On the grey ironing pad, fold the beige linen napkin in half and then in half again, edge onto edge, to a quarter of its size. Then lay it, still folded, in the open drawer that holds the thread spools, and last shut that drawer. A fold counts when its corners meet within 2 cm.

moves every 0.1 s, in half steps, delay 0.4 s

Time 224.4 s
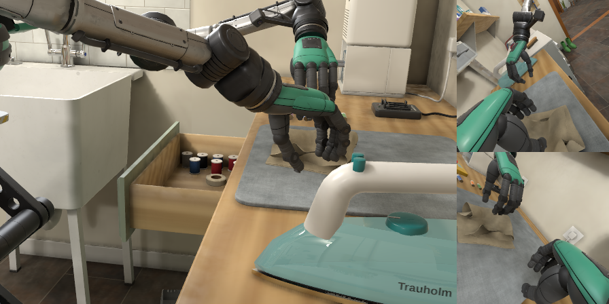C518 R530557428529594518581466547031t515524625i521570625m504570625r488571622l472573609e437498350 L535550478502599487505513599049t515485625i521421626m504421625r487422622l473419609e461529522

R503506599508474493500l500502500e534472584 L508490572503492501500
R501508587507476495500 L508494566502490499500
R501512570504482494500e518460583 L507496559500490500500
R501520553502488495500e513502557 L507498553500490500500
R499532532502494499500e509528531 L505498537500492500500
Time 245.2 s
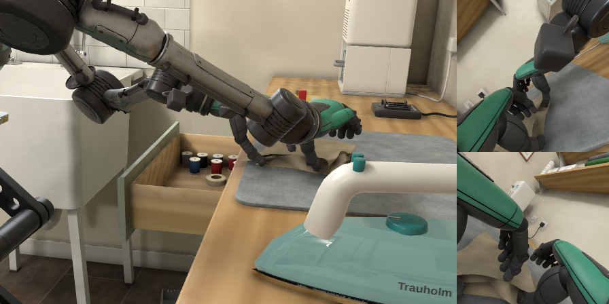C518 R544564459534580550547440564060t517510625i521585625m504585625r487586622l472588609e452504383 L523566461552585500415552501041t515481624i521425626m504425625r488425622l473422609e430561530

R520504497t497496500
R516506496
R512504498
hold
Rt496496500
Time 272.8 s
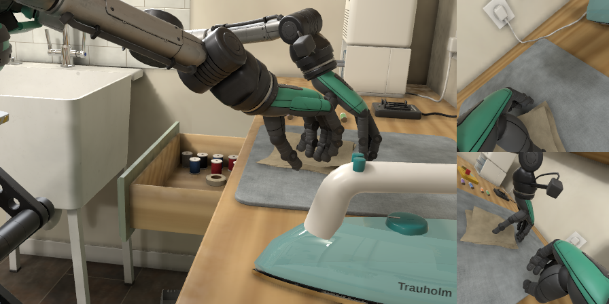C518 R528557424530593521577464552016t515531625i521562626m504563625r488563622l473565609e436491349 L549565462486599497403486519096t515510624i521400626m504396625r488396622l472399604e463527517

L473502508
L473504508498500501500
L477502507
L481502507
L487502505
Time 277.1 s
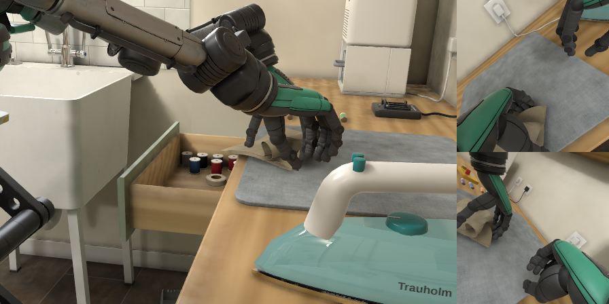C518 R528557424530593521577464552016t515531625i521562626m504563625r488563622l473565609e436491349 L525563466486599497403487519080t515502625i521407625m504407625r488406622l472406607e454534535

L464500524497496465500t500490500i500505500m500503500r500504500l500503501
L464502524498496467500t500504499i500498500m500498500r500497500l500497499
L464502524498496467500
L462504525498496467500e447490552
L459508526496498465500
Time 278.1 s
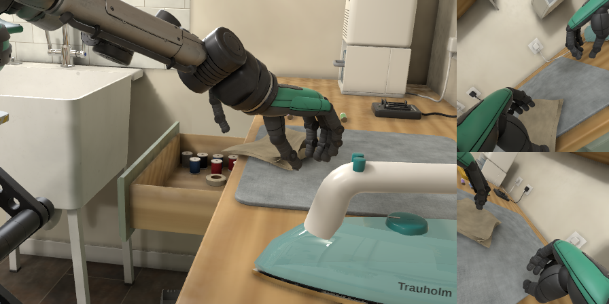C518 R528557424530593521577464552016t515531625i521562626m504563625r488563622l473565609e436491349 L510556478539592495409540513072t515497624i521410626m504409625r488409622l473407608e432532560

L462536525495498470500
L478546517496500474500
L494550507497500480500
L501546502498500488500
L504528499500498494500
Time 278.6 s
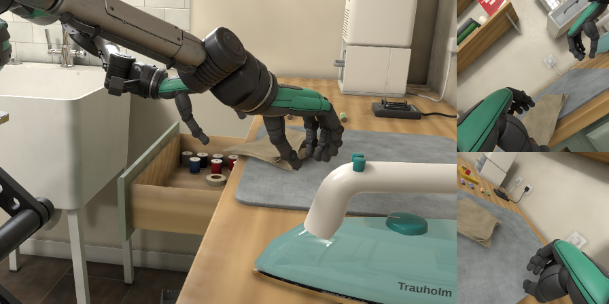C518 R528557424530593521577464552016t515531625i521562626m504563625r488563622l473565609e436491349 L499562484566575491426567511073t515497624i521410626m504409625r488409622l473407608e416528570

L502512499
Le506498500
L500500500500500500500
hold
Lt500498500m500501500r500501500l500501500
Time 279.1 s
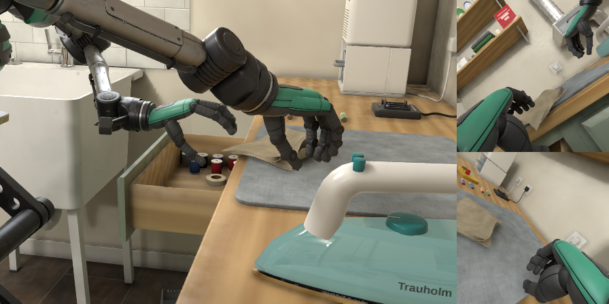C518 R528557424530593521577464552016t515531625i521562626m504563625r488563622l473565609e436491349 L497572486577563489438578509073t515497624i521410626m504409625r488409622l473407608e412534568

R499500513 L501500502499500496500t500494500i500504500m500505500r500505500l500504501
R497502531 L501502502498500490500l500504501
R495504544 L501504504497500486500t500495500i500504500m500505500r500505500l500505501
R497504550 L503504503498500484500t500497500i500504500m500504500r500503500
R497504550 L503504503497500482500t500494500m500502500
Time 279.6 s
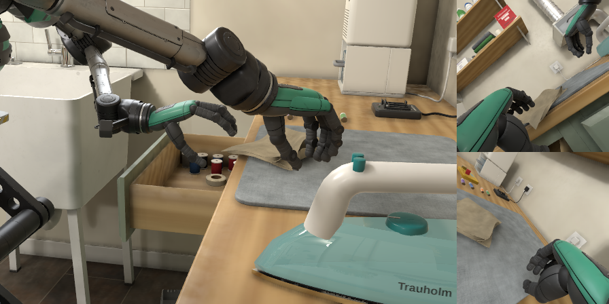C518 R528557424530593521577464552016t515531625i521562626m504563625r488563622l473565609e436491349 L497572486577563490438578509072t515497624i521410626m504409625r488409622l473408608e413534568

R497504550 L503504501497500482500t500499500i501500500
R497502550 L503506501498500484500i500501500
R496502553 L503506501498500484500m500501500
R496502551 L509504501496500484500
R496504551 L515502501496500484500
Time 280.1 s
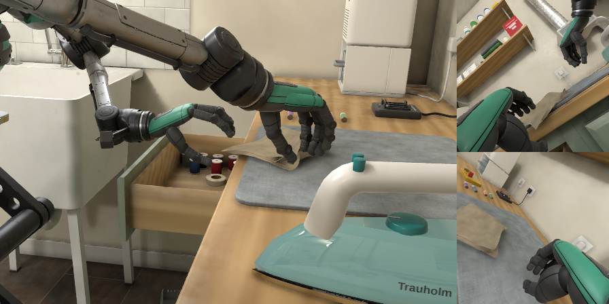C518 R527558435529593521577464552016t515531625i521562626m504563625r488563622l473565609e440496353 L498572487584552488448585508058t515489624i521416626m504416625r488416622l473414609e412537566

R496504551 L529500498497500486500
R497504550 L539498496498500488500
R497504550 L538488494499500492500
R497502550502500499500 L528476496500500494500
R495504549 L515464499
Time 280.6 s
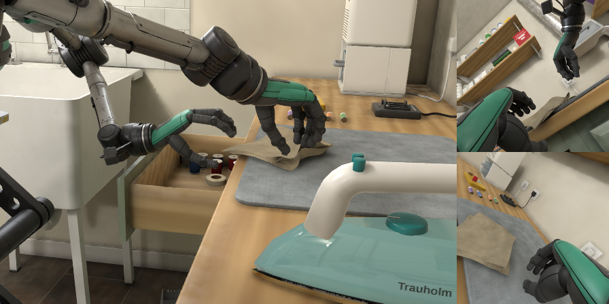C518 R526559448529593520577464553016t515531625i521562626m504563625r488563622l473565609e444500360 L500573487591539487461592506057t515489624i521417626m504417625r488416622l473414609e412542563

R495504549 L506458500
R497502542 L502460499
R499502530 L502470499
R498500518 L502482499
hold
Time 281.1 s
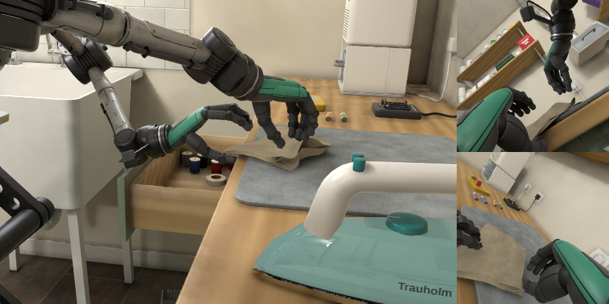C518 R526560461529593521577464552016t515531625i521562626m504563625r488563622l473565609e448504368 L508569486594532487468595505057t515489624i521417626m504417625r488416622l473414609e415544561

hold
hold
R499502498
R498506501 L502500499
R497508503 L504500499
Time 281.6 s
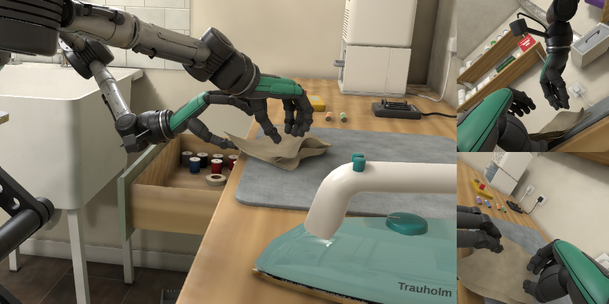C518 R525560468529593521577464552016t515531625i521562626m504563625r488563622l473565609e450505373 L509562486594532487468595505057t515489624i521417626m504417625r488416622l473414609e415541563

R497508503 L506498498
R497510503 L504498499
R495512504 L503498497
R495510504 L505500496
R495510504 L506500498
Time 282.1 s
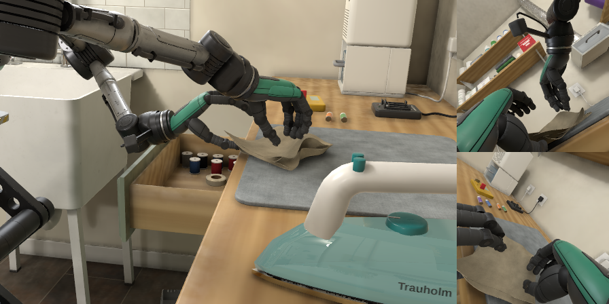C518 R525562468529593521577464552016t515531625i521562626m504563625r488563622l473565609e450506373 L509562486594532487468595505057t515489624i521417626m504417625r488416622l473414609e415542562

R497508503 L506500498
R496508501 L507498495
R498508501 L507498495
R500508500 L507500497
R500506500 L507500497
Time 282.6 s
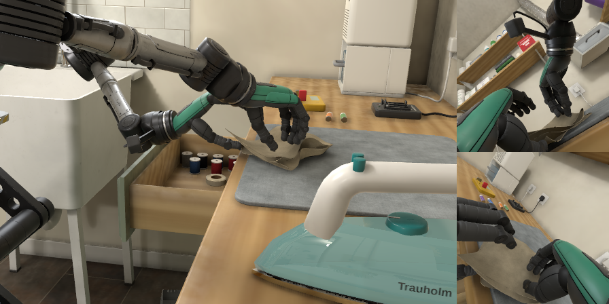C518 R524565469530593521577464552016t515531625i521562626m504563625r488563622l473565609e450508374 L510562485594532487468595505057t515489624i521417626m504417625r488416622l473414609e416542562

R500506500
R500506500
R500506500
R498506501
R498506501
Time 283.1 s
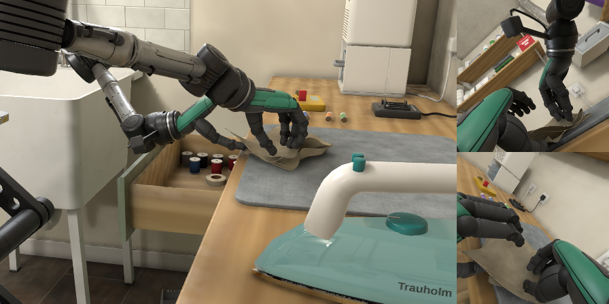C518 R523566469529593521577464552016t515531625i521562626m504563625r488563622l473565609e450510374 L512562484594532487468595505057t515489624i521417626m504417625r488416622l473414609e417543561

R500508500
R499508498
R500498500
R500498500
hold
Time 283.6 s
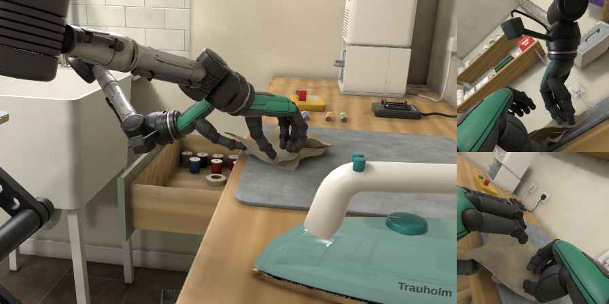C518 R523568469530593521577464552016t515532625i521562626m504563625r488563622l473565609e450511374 L512562484594532487468595505057t515489624i521417626m504417625r488416622l473414609e417543560

hold
hold
hold
hold
L494500502
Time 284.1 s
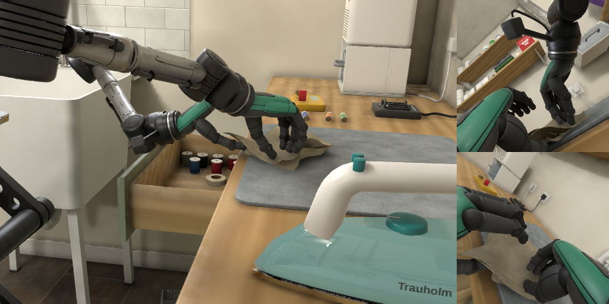C518 R523568469529593521577464552015t515532624i521562626m504563625r488563622l473565609e450511374 L512562484594532487468595505057t515489624i521417626m504417625r488416622l473414609e417543560

L486500503
L482502504
Rt501499500 L482502504
L486502503
L491500504
Rt500498500 L494500502
hold
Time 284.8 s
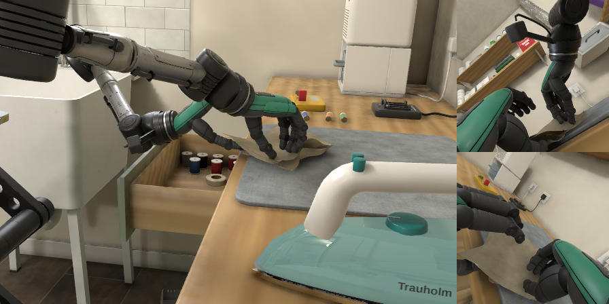C518 R523568469529593521577464552015t515532624i521562626m504563625r488563622l473565609e450511374 L510562485594532487468595505057t515489624i521417626m504417625r488416622l473414609e416543561

hold
Rt500499500
hold
hold
R500500500
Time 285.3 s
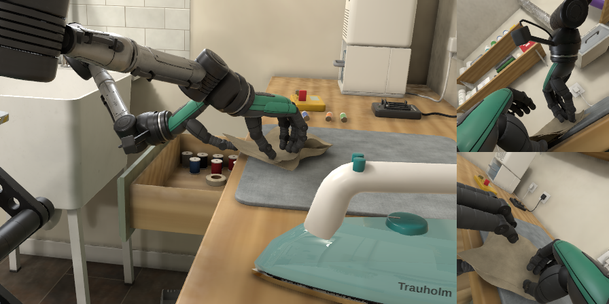C518 R523568469529593521577464552016t515531624i521562626m504563625r488563622l473565609e450511374 L508562485594532487468595505057t515489624i521417626m504417625r488416622l473414609e415542562

R500502500
R501502497
R502502495
R504504494t500499501
R505504492
R507504491
R509504490t498498501
R509504490
R508504488t497497501
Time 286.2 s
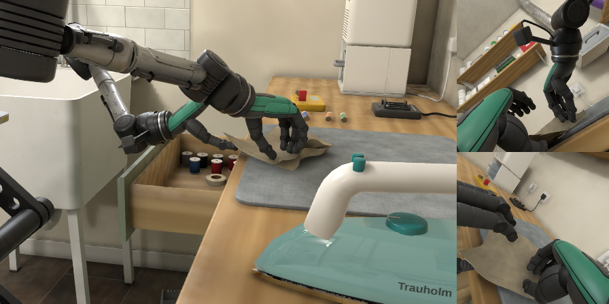C518 R524569469530593521577464552015t516532624i521562626m504563625r488563622l473565609e449511374 L508562485594532487468595505057t515489624i521417626m504417625r488416622l473414609e415542562

R508504488
R507502491t496496500
R505502492t496495500
R504504494
Rt497495501
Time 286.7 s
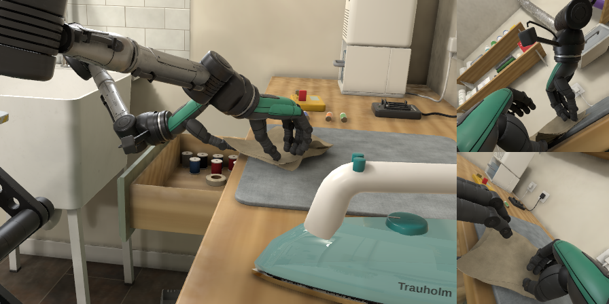C518 R525569467529593521577464552014t517534624i521562626m504563625r488563622l473565609e449511374 L508562485594532487468595505057t515489624i521417626m504417625r488416622l473414609e415542562

hold
hold
R503494497t498489501i500506500m500505500r500505500l500506500 L498504501
R503482497t498481500i500511500m500511500r500510500l500511500 L496508500
R503474503497500503500t499476499i500514500m500514500r500514500l500513500 L491514499
R504472511495498508500t500485499l500510500 L485516499
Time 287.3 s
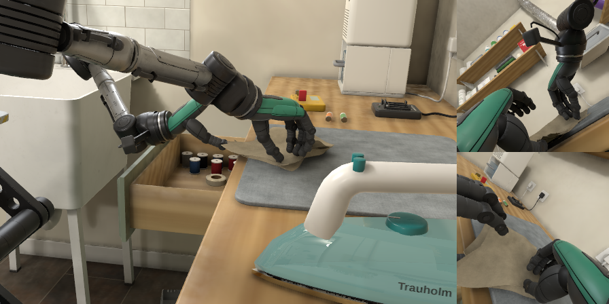C518 R526569466529593521577464552015t515532624i521562626m504563625r488563622l473565609e449510373 L508562485594532487468595505057t515489624i521417626m504417625r488416622l473414609e415542562

R509480518490498514500t502499500 L477516502501500502500
R513490523487498518500t502505501 L474514504501500504500
R515494524486496520500t501506500 L474512504502500506500
R515496524486496520500 L474510504500500506500
R515496524486496520500 L473508502500500506500
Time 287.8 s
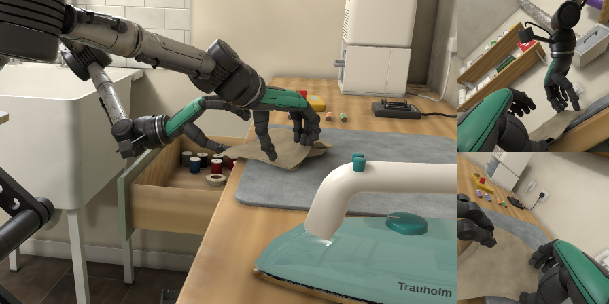C518 R527565466527594519578467553051t513510624i521576626m504576626r487577622l473578609e450505375 L506565485594532487468595505057t515489624i521417626m504417625r488416622l473414609e414543562

R514498525485496518500 L472510504
R512498521487498518500e502524561 L475508503501500504500
R508498516490498514500e498524552 L482506503
R503502507495498508500e499514530 L489504500
Re500504511
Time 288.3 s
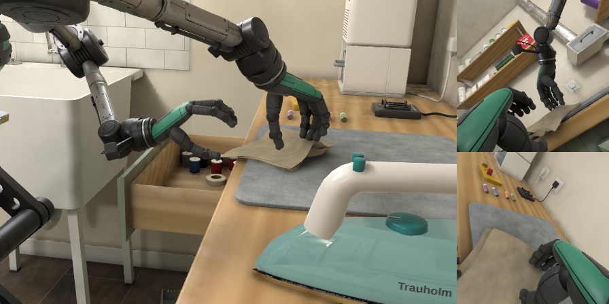C518 R530563471512599509580485558047t515516624i521577626m504578626r487578622l473580609e453499390 L500568486592536487465593506057t515489624i521417626m504417625r488416622l473414609e411541564

R499500498
R500498500
hold
hold
hold
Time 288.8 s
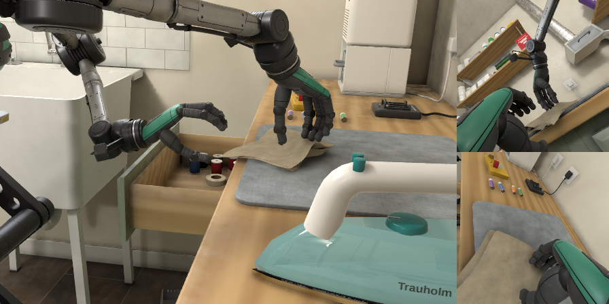C518 R532563475500600501580499561047t515516624i521577626m504578626r487578622l473580609e453503401 L495570486592538487462592507057t515489624i521417626m504417625r488416622l473414609e410540565

R500504500
R499508498
R500512500
R500512500e500516500
R498512501e500518500
R497512499e503516501
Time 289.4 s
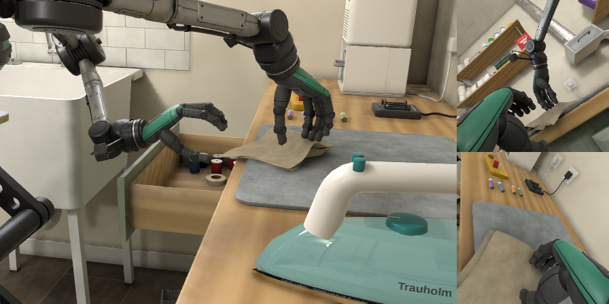C518 R532563475500600501580499560047t515516624i521577626m504578626r487578622l473580609e453503401 L495570486592538487462592507057t515489624i521417626m504417625r488416622l473414609e410540565

R499510498e500512500
R499512498e501514502
R500510500e499514503
R500508500e499512503
R500508500e499510503
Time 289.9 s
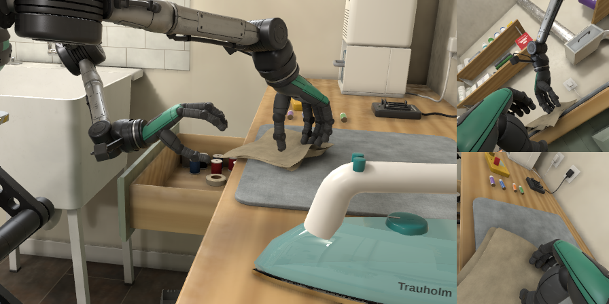C518 R532566475500600501580499561047t515516624i521577626m504578625r487578622l473580609e453506401 L495570486592538487462592507057t515489624i521417626m504417625r488416622l473414609e410540565

R500506500e501506502
R500508500
R500508500
R500498500r500501500
hold
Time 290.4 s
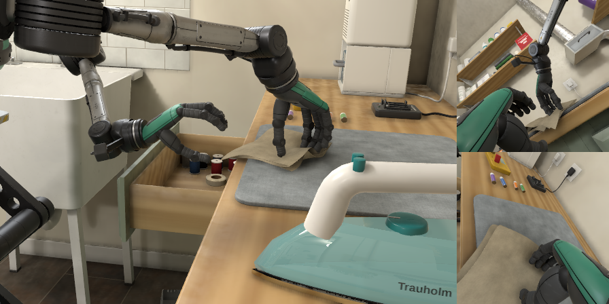C518 R532569475500600501580499561046t515516624i521577626m504578625r487578622l473580609e453509401 L495570486592538487462592507057t515489624i521417626m504417625r488416622l473414609e410540565

hold
hold
hold
hold
hold
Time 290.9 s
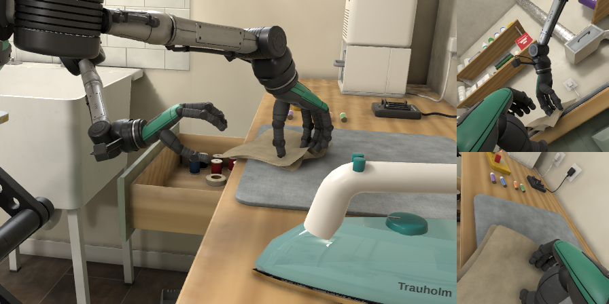C518 R532569475501600501580499561046t515516624i521577626m504578625r488578622l473580609e453509401 L495570486592538487462592507057t515489624i521417626m504417625r488416622l473414609e410540565

hold
R499502498
R500502500
R503502501500502500500
R505502502500504500500
R509502501498506501500
R510502503498506501500m500501500
R512502504500508500500
R512502504501508502500r500502500
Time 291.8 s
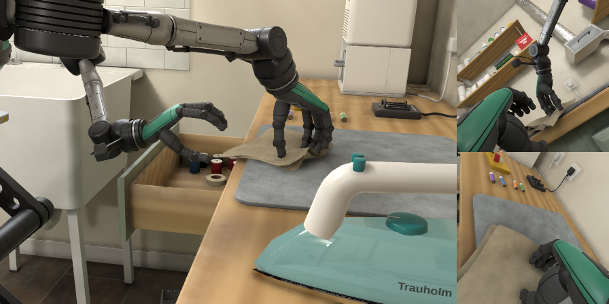C518 R532569475501600501580499560046t515516624i521577626m504577625r488578621l473580609e453509401 L495570486592538487462592507057t515489624i521417626m504417625r488416622l473414609e410540565

R512502504501508502500t501500500
R511502502500508500500
R510504503500508500500
R509502501500506500500m500502500
R505502502500504500500i500502499m500501500r499500501
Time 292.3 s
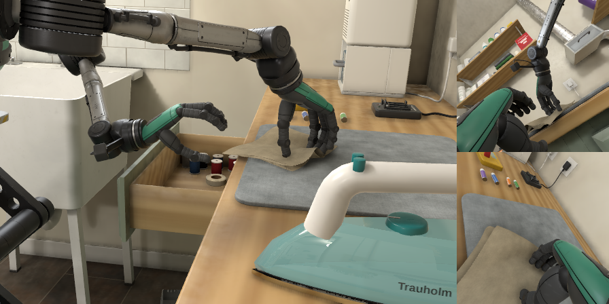C518 R535569476500600501584500555046t515516624i521577626m504577625r488578621l473580609e452509406 L495570486592538487462592507057t515489624i521417626m504417625r488416622l473414609e410540565

R504502500
R503502501i500502500
Rt500501501m500500501
Rt500502501
hold
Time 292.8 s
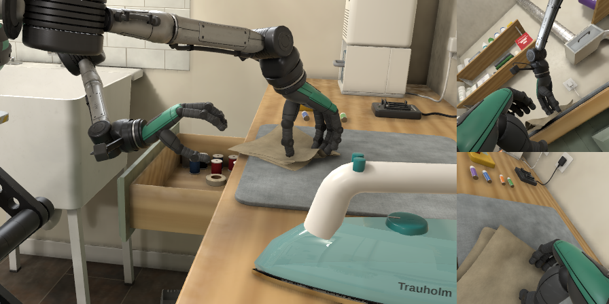C518 R537569476500600501587499550047t515515624i521577625m504578625r487579622l473580609e451510410 L495570486592538487462592507057t515489624i521417626m504417625r488416622l473414609e410540565

Rr500501500
hold
R502496499t500506499i500496500m500495499r500495499l500497500 L500492500501500504500t500505500i500496500m500495500r500496500l500496500
R501476497i500495500m500494499l500496500 L501470502503500514500t500510500i500490500m500490500r500491500l500494499
R499456492501500497500t500506499r500495500l500496500 L501450504502500523500t500515500i500485500m500485500r500486500l500491497
R493444477505496492500t500504500i500496500m500496500r500496500l500496500 L506438500503500531500t500516499i500484499m500484500r500487500l500489495
R487450460510492488500t500503500i500498500m500499500r500495500l500494500 L516440496506500534500i500490499r500490500l499490495
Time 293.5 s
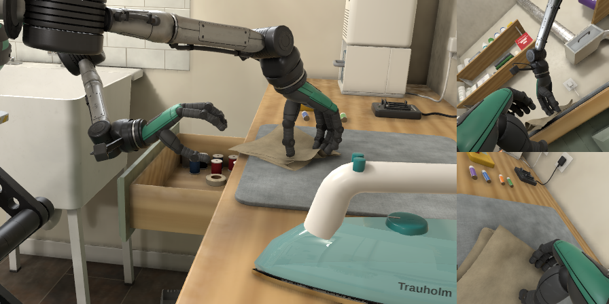C518 R537569476500600501587499550047t515515625i521578625m504578626r487578622l473580609e451510411 L495570486592538487462592507057t515489624i521417626m504417625r488416622l473414609e410540565

R483468442516488481500t501519495i500490498m500495499r500495500l500494500 L529452493507500536500r500494500l499493497
R477486434519486478500t500501500i500498500m500499500r501500500l500499500 L543466495505498537500l499495498
R473494429521484475500t501510497i500495499m500497499r500502500 L551474494505498537500
R471494430521482475500t499491502i500503501m500501501r500502500 L553474493505498537500
R471494430521482475500 L551474494505498537500
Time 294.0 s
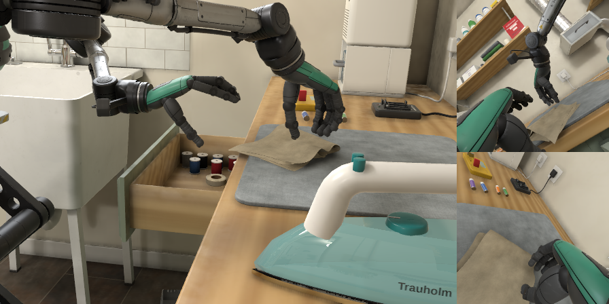C518 R536560472505600504585493552033t515523624i521572625m504571625r487571621l472573609e453504398 L497559487581557489444582509096t515509624i521397625m504397626r488399622l473402606e412529570

R471494430521482477500 L551474494505498537500
R473496429521484475500m500501500e451508414 L555476492505498537500
R475496433519484476500e456484429 L559480491505500537500
R477498438518484478500e465464447 L562486489503500537500
R482498451515488484500e477462466 L568494487503498537500
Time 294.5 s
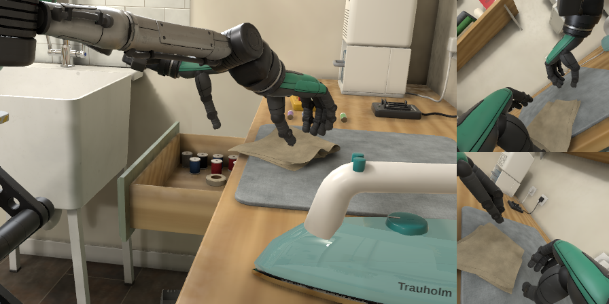C518 R530557454526593526571463560028t515526624i521569625m504569625r487571621l472572609e447507366 L510552486556583494418556510096t515510623i521396625m504396625r488396622l472399604e421528568

R490498474e487474483 L577500482505496537500
R495500493e499488498 L581508478505496537500
R499500503500498500500e503496503 L584512479505498537500
R499500503500498500500e500498500 L582514480504498535500
L572518481503496531500
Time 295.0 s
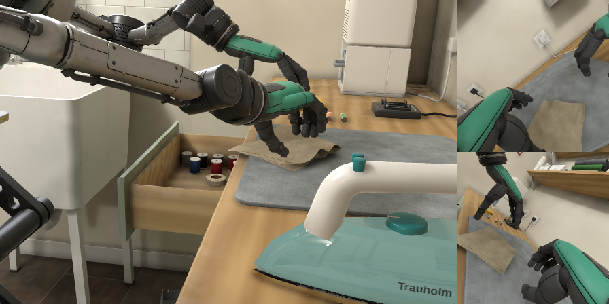C518 R525555439539582543555442560031t515524624i521569625m504570625r487571621l472572609e437504349 L525549483525597498404525510096t515510623i521396625m504396625r488396622l472399604e438531556

L555524486504496526500
L534532494503498520500
R500498500 L517532500503498514500
L505522502
hold
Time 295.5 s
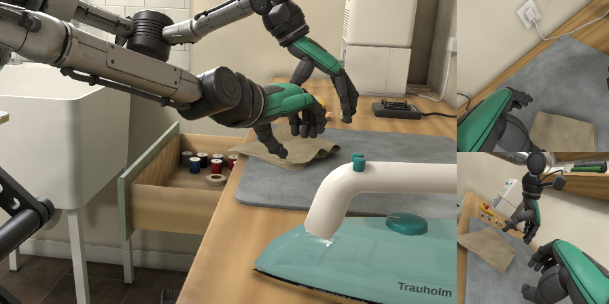C518 R525555439538581544555442560031t515524624i521569625m504570625r487571621l472572609e436502349 L544552478493600501401493508096t515510623i521396625m504396625r488396622l472399604e458528533

L499500503500500500500
hold
L500500500
L496504500499502498500
L488512502500504500500
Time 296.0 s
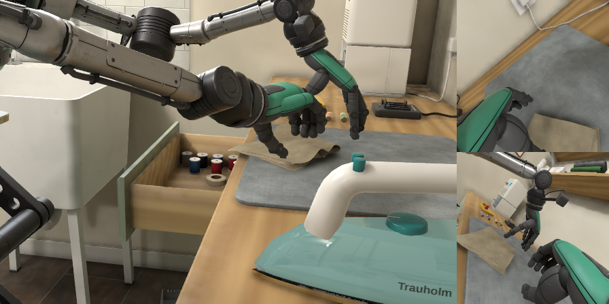C518 R525555439538582544555442560031t515524624i521569625m504570625r487571621l472572609e437502349 L546557478484599502402484507096t515510623i521396625m504396625r488396622l472399604e461526525

L482520504500506500500
L480526503
L480526503
L478524504
L476520505
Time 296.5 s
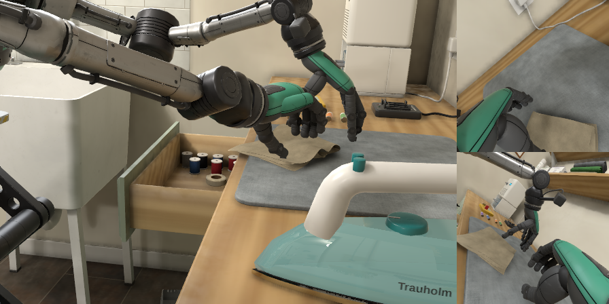C518 R525555439538581544555442560031t515524624i521569625m504570625r487571621l472572609e437502349 L545559478484599503402483509096t515510623i521396625m504396625r488396622l472399604e461527526

L474512504
L472506506
L474502504
L475502503
L479500501
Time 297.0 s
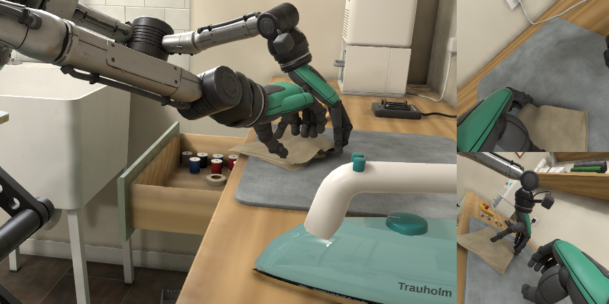C518 R525555439538582544555442560031t515524624i521569625m504570625r487571621l472572609e437502349 L540564479484599503402484510096t515510623i521396625m504396625r488396622l472399604e457531530

L482498504
L486498503
L492500501
hold
hold
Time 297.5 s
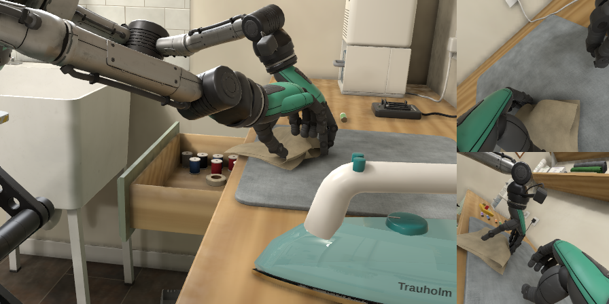C518 R525555439538581544555442560031t515524624i521569625m504570625r487571621l472572609e437502349 L533566480484599503402484510096t515510623i521396625m504396625r488396622l472399604e454533535

hold
L518494497
L537490497e521482477
L552478496
L555470499500498500500
L543470501500488500500
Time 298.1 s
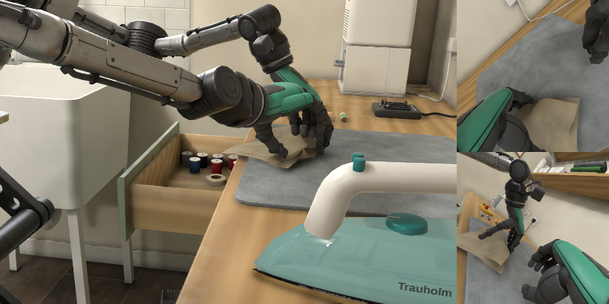C518 R525555439538582544555442560031t515524624i521569625m504570625r487571621l472572609e437502349 L532566480484599503402484510096t515510623i521396625m504396625r488396622l472399604e453533536

L527476505500476500500
L513482506499466498500
L505486507500462500500
L502488506500460500500
L504490505498460501500
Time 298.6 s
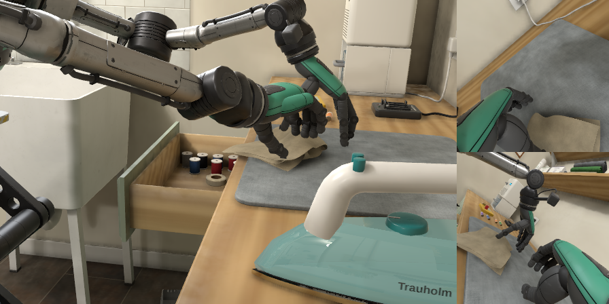C518 R525555439538582544555442560031t515524624i521569625m504570625r487571621l472572609e437502349 L543560480483598502402483507096t515510623i521396625m504396625r488396622l472399604e459528528

L502490506498462501500
L502490506501464502500
L501492504501476502500
hold
hold
